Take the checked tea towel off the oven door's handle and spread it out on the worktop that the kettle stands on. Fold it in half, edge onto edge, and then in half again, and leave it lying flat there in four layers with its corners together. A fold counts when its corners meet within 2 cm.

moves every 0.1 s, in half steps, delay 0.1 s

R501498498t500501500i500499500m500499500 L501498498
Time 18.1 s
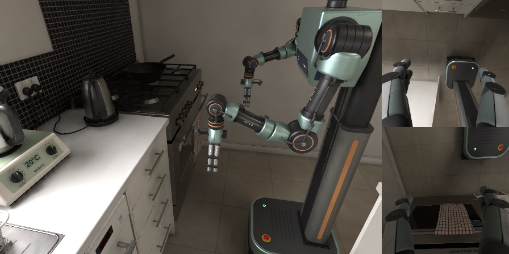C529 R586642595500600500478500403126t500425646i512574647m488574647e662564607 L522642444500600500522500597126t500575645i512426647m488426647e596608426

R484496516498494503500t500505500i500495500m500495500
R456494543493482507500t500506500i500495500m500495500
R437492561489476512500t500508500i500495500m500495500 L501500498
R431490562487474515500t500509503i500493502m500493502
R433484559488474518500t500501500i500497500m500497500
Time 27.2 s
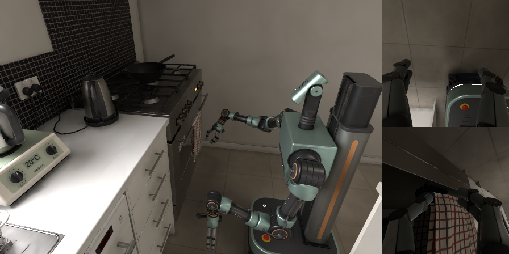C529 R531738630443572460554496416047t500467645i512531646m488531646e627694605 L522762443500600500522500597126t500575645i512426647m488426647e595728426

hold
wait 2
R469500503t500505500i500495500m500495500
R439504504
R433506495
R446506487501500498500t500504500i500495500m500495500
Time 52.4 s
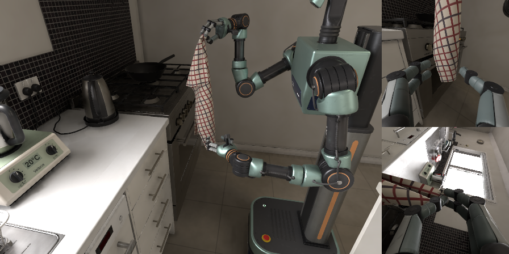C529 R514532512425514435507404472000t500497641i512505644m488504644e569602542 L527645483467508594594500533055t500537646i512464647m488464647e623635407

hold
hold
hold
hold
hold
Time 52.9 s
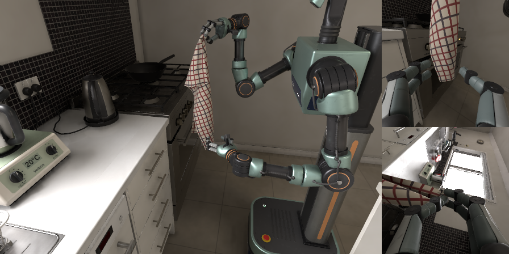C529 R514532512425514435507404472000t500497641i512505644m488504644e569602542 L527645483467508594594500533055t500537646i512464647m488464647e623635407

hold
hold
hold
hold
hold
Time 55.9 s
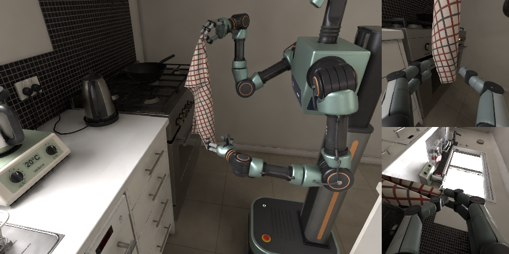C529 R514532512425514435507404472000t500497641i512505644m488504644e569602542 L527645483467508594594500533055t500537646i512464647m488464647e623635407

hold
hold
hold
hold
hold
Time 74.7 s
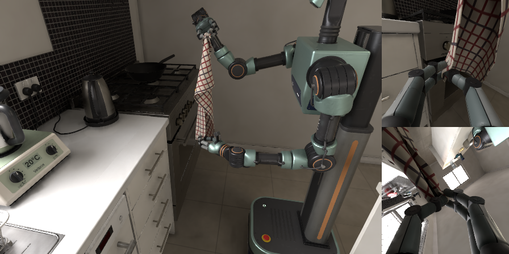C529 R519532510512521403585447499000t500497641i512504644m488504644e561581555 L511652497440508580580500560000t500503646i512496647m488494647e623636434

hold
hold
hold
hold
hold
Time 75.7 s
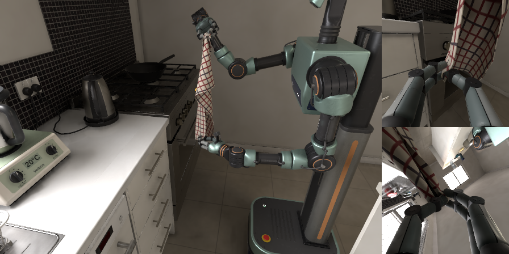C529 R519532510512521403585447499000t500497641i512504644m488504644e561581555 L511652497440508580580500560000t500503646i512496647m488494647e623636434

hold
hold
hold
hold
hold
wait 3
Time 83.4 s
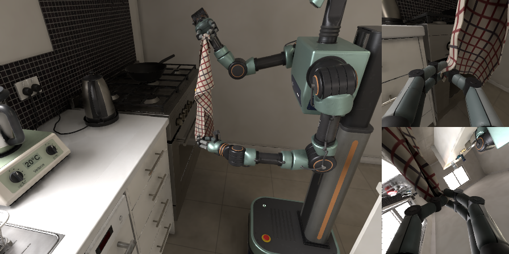C529 R518533509510523403588453498000t500497641i512504644m488504644e561581555 L507648492436511576577509564000t500503646i512496647m488494647e622637430

R487518494504502522500 L458448437478484519500
R487518494505504521500 L456446436476482517500
R488518497505504521500 L456444436478482519500
R488516497506502523500 L456442434478482519500
R485516497506502523500 L456444434478484519500
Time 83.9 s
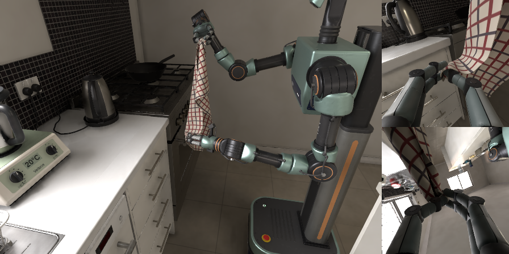C529 R513539508502529404596473494000t500497641i512504644m488504644e562583553 L494633473423514562562536570000t500503646i512497646m488495647e616637418

R483518496506504523500 L457442432475484519500
R483518496505504521500 L457444435475482519500
R483516496505502521500 L457444435478482519500
R482516498505502521500 L459442433478482519500
R481516496504504522500 L460440431478482519500
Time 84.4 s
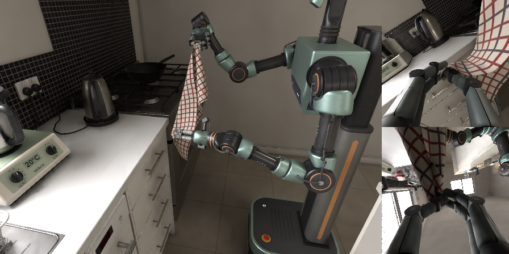C529 R508544507494533406599491491000t500497641i512504644m488505644e562585552 L483620457413512548546558567000t500503646i512497647m488495647e605635402

R479516498504504522500 L461440432476484517500
R479516498505506525500 L460436431474484514500
R477516499506510526500 L461434430472486510500
R475514498505512528500 L461432430471486507500
R475512498504512527500 L462432428471486507500
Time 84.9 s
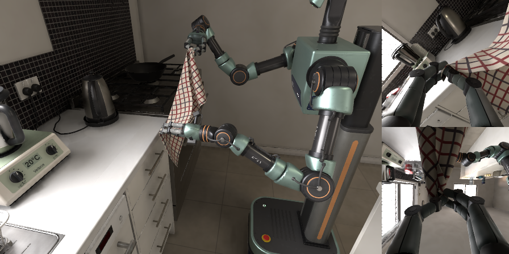C529 R501549507481535408598513485000t500497641i512504644m488505644e563589550 L471604438407510534529578556000t500503646i512497647m488495647e591625384

R474514499504512527500 L463432426471486507500
R473514501504512527500 L464432429472486505500
R473514501504512529500 L465428427469486506500
R473514501504512529500 L465428427469486506500
R471514500504512527500i500482490 L464428425471486507500
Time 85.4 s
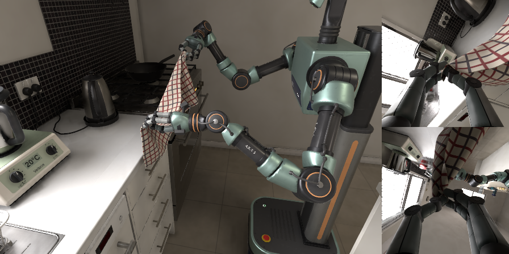C529 R492553506461530413588541475000t500497641i512504644m488505644e566595547 L460584416402513518518592534000t500503646i512497647m488495647e580609369

R470514499504512527500 L464428425471486507500
R468514500504512527500 L465428427472488505500
R468514500504512527500 L466426429472488505500
R470512501504512527500 L468428430472488505500
R473510501503512524500 L471436436474488506500
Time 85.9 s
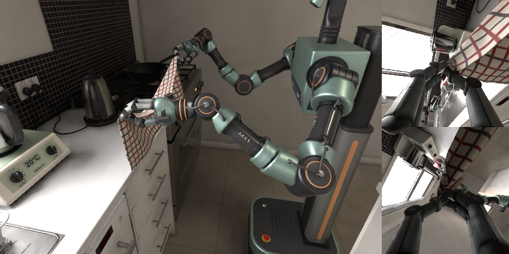C529 R483557506448523418574559469000t500497641i512504644m488505644e569601542 L450567398401511505512598513000t500503646i512497647m488495647e571597365

R480508501502508518500 L479452452479490505500
R487506501501506513500 L488466468486494503500
L496482488
R503498502501502503500 L502492497497498501500
L503496502499498502500
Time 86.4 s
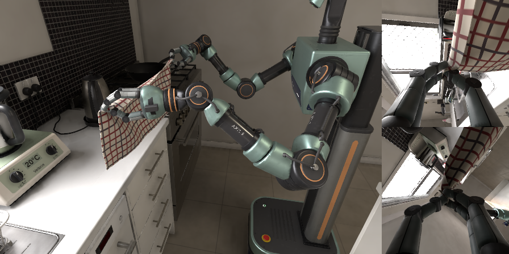C529 R479559506441518422565568466000t500497641i512504644m488505644e570603540 L446558388400509499509600501000t500503646i512497647m488495647e568595366

hold
hold
hold
hold
hold
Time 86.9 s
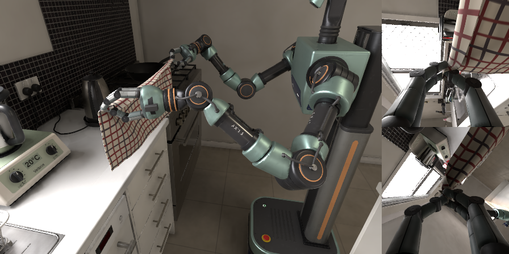C529 R479559506440518422565568466000t500497641i512504644m488505644e570603540 L446558388400509498509600501000t500503646i512497647m488495647e568595366

R505498503 L505496503
hold
hold
R503498502500498500500
hold
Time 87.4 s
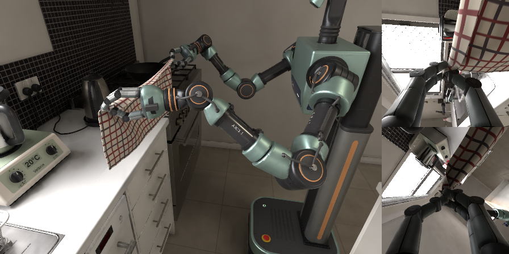C529 R479559506440518422565568466000t500497641i512504644m488505644e570603541 L446558388400509498509600500000t500503646i512497647m488495647e568595366

hold
R503496502
hold
hold
hold
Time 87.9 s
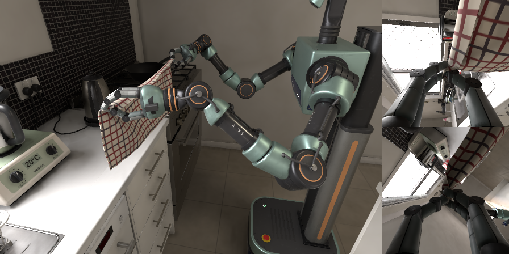C529 R479559506441518421565568467000t500497641i512504644m488505644e570603541 L446558388400509498509600501000t500503646i512497647m488495647e568595366

hold
hold
hold
hold
hold
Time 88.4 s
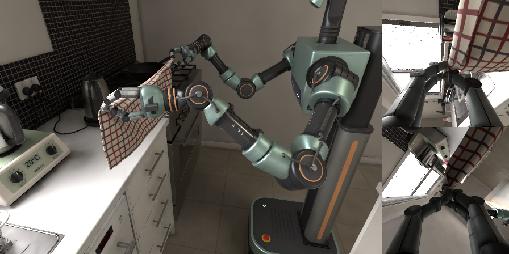C529 R479559506441518421565568467000t500497641i512504644m488505644e570603541 L446558388400509498509600501000t500503646i512497647m488495647e568595366

hold
hold
hold
hold
hold
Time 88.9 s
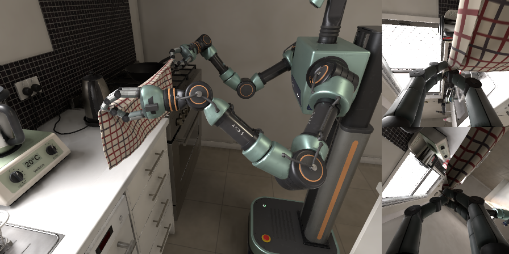C529 R479559506441518421565568467000t500497641i512504644m488505644e570603541 L446558388400509498509600500000t500503646i512497647m488495647e568595366

hold
hold
hold
hold
hold
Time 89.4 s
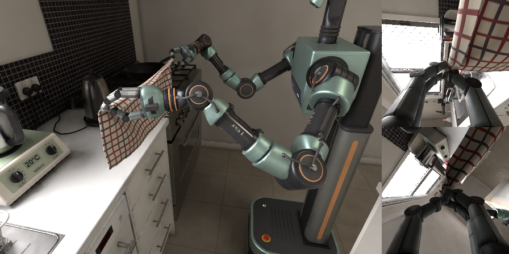C529 R479559506441518421565568467000t500497641i512504644m488505644e570603541 L446558388400509498509600500000t500503646i512497647m488495647e568595366

hold
hold
hold
hold
hold
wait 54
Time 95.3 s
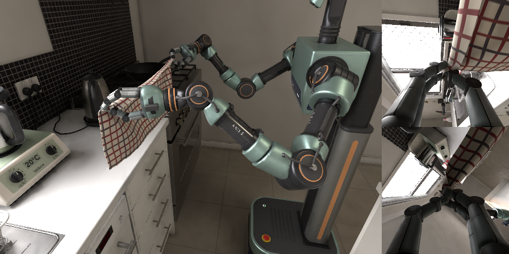C529 R479559506441518421565568467000t500497641i512504644m488505644e570603541 L446558388400509498509600500000t500503646i512497647m488495647e568595366

hold
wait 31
R472502505497514501500 L476500503500498500500
R438506509497526501500 L446504504501496498500
R417512511498532499500 L428510506499494497500
R413512513497534498500 L424510509499494497500
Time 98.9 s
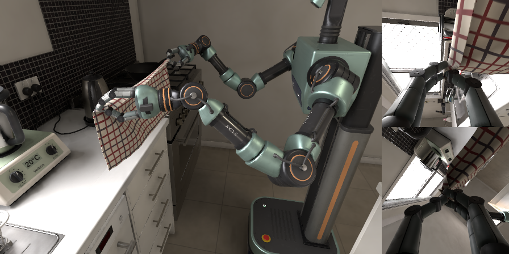C529 R470559507432517429561568458000t500497641i512504644m488505644e569601538 L438559388401510496509600501000t500503646i512497647m488496646e558599378

R413510513496534499500 L426508510499494497500
R413508513497534501500 L427506508500494500500
R412512512497534501500 L425510507500494500500
R409518513497534501500 L421518506499494497500
R406526513497534501500 L421524506499492497500
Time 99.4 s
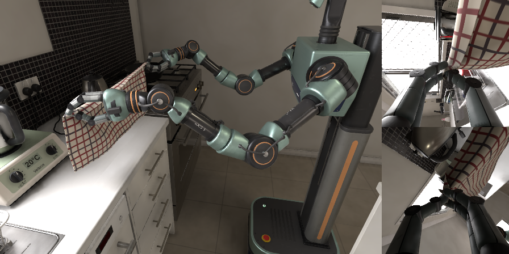C529 R445563510414516451546566440000t500497641i512504644m488505644e564592533 L417563390401512492512599502000t500503646i512497647m488496646e543594398

R411530514496534502500 L425526507
R427526511496530502500 L439524504500494500500
R444520508497526501500 L453518502501494498500
R461520507496520499500 L468520500
R489546505491504496500 L493544500501498496500
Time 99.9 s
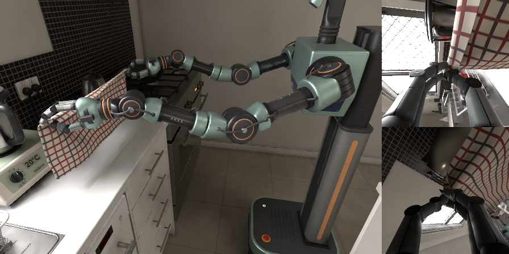C529 R424571513405514473530564429000t500497641i512504644m488505644e559576532 L399570391402514487513599503000t500503646i512497647m488496646e534578408

R519576501484488492500 L521576497500502493500
R546578497482478488500 L544582489500502490500
R560556490482474488500 L557566483501502491500
R569546487482474488500 L567560483501504491500
R575550486483474486500 L572564484501504491500
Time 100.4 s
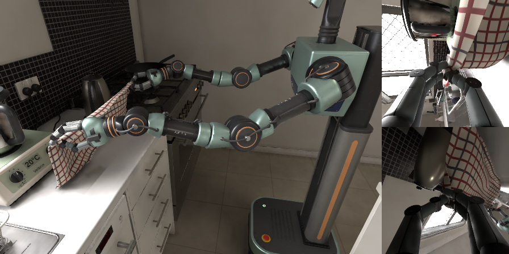C529 R432588512411518458545550426000t500497641i512504644m488505644e564592534 L406588389403521488521598503000t500503646i512497647m488496647e543596401

R575552486484476484500 L570566482501504491500
R572554486484476484500 L568568481501504491500
R571554485485474483500 L568568481501504491500
R569552487488474482500 L566564482501504491500
R568550489488474482500 L565562484500504490500
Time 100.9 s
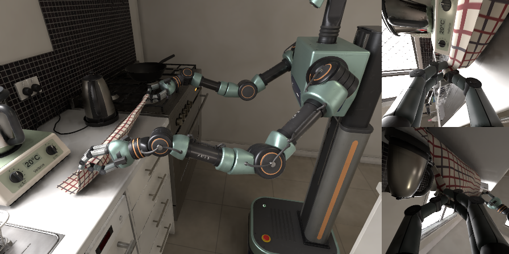C529 R450602507425523438566532433000t500497641i512504644m488504644e573606536 L424607385405529492529596503000t500503646i512497647m488496647e559609388

R561544488488476482500 L559556485500502490500
R550538491489476480500 L551548486501502491500
R541530494490478479500 L540538488501504491500
R523514499495486487500 L522520493
R509502501498494496500 L508504498499500497500
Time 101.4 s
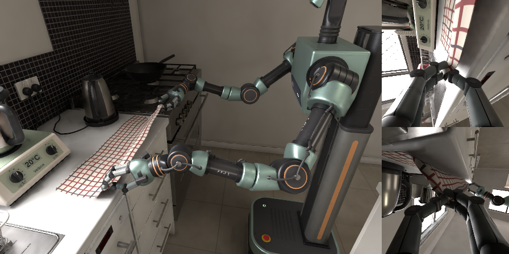C529 R464613503444528422582514445000t500497641i512504644m488504644e575609539 L437620381407536495536593502000t500503646i512497647m488496647e570612379

R503498502
hold
hold
L503496499
hold
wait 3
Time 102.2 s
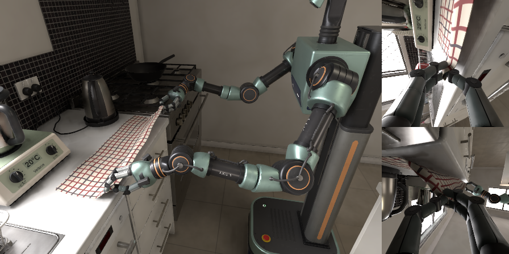C529 R464613503445528421583514446000t500497641i512504644m488504644e575609539 L437620381407537495537593502000t500503646i512497647m488496647e570612379

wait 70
R506502502506500499500 L504500501
R509508501511498498500 L507502497501502503500
R512514501519498496500 L509504497499502504500
R513516502525500495500 L512506496498502506500
R513520502526500494500 L512508496500504507500
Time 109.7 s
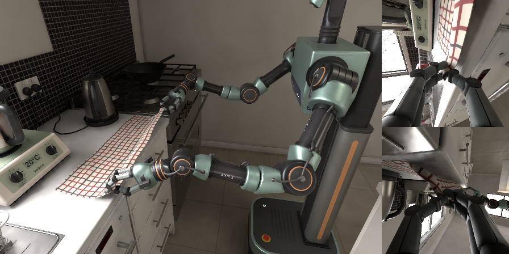C529 R465616503446539426584518449000t500497641i512504644m488504644e575609538 L438622380406535496535594502000t500503646i512497647m488496647e572612378

R512524501524498493500 L512508496500504507500
R510522500519498494500 L511508498499502504500
R509518501513500495500 L507504500499502504500
R506510502509500497500
hold
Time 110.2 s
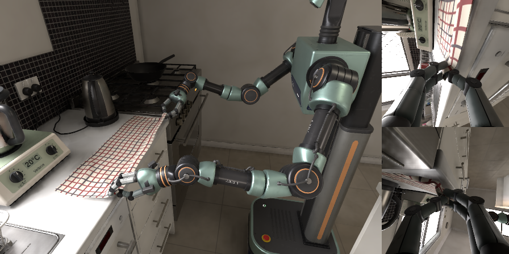C529 R467622503449553433585522453000t500497641i512504644m488504644e575609535 L440624380405531498531595501000t500503646i512497647m488496647e575613376

hold
hold
hold
R503496502
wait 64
R509502501496500499500 L507502500501500503500
R516508501493500500500 L513508499499502504500
R526516501489500498500 L519514496500504507500
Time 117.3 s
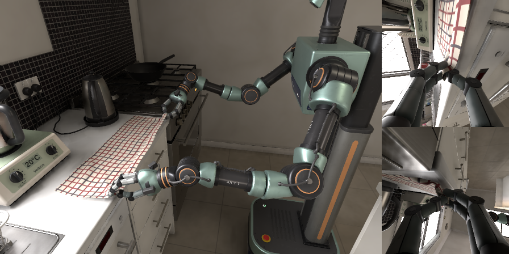C529 R469623503449552431585520452000t500497641i512504644m488504644e576610535 L441625380404529499529596501000t500503646i512497647m488495647e576613375

R529516500489502498500 L522516496499504509500
R527516499489502498500 L521514497500504507500
R521510502491500499500 L516510499501502506500t500469478i500524485m500525485
R512506503t500513493i500489494m500489494 L510504500501502503500t500479485i500516490m500517490
Rt500497501i500503500m500502500 Lt500499496i500499497m500501497
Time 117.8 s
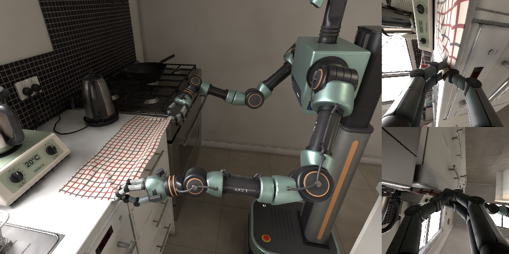C529 R474627503450548428585515450000t500497641i512504644m488505644e581615535 L445629379403524502524597500000t500503646i512496647m488495647e581613373

Rt500486504i500512502m500512502 Lt500514500i500488500m500489500
R503496502t500484505i500514503m500513502 L503498499t500516500i500486500m500487500
Rt500486504i500511502m500511502 Lt500515501i500487501m500488501
Rt500495501i500505501m500504501 Lt500506500i500494500m500495500
Ri500501500 Li500499500
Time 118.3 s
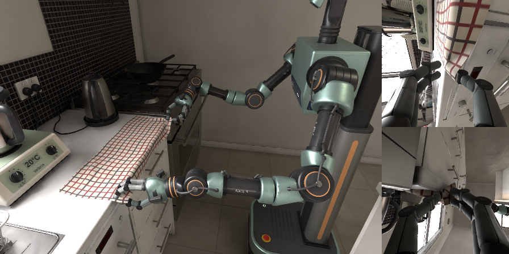C529 R474627503450548428585515450020t500481646i512518647m488518647e581615535 L445629378403524502524597500020t500520645i512482646m488482647e581613373

R503498502t500499500i500501500m500501500 L505496503t500501500i500499500m500499500
R510496510494502501500 L512498501499500502500
R519494518488504499500t500496500i500504500m500504500 L522502496t500504500i500495500m500495500
R530492528483504500500t500496500i500504500m500504500 L533504494501502503500
R538492533478504500500 L542504495t500504500i500495500m500495500
